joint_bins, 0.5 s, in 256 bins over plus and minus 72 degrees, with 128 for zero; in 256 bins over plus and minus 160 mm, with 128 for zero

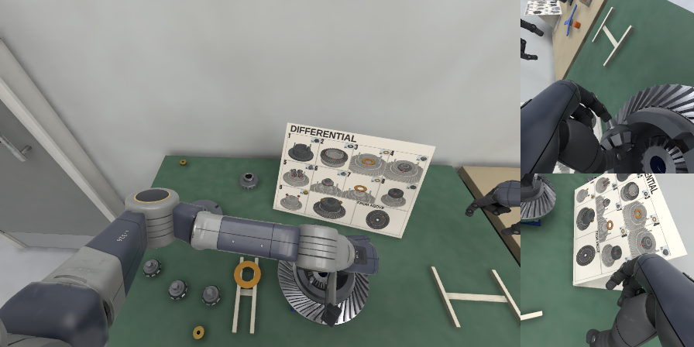R joints 85 85 -92 62 123 -77 -79, 433 -516 219, 0 0 -100, 64 77 0, 38, tips 15 10 124, 15 83 125, 6 44 74, -10 40 66, -21 39 60. L joints -3 60 -91 94 36 -56 7, 346 -195 139, 34 -1 -94, 0 100 -1, 23, tips 16 -21 124, 16 -71 125, 6 -45 62, -10 -43 56, -22 -42 51. Torso joints 701. Base. Camera 112 1 711, 67 4 -74, 5 -100 0

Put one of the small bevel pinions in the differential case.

128 128 128 128 128 128 128 101 128 128 128 128 128 128 128 128 128 128 128 128 128 128 128 129 120 124 121 120 137 127 20 128 128 128 128 128 128 128 128 128 128 128 128 128 128 128 128 128 128 128
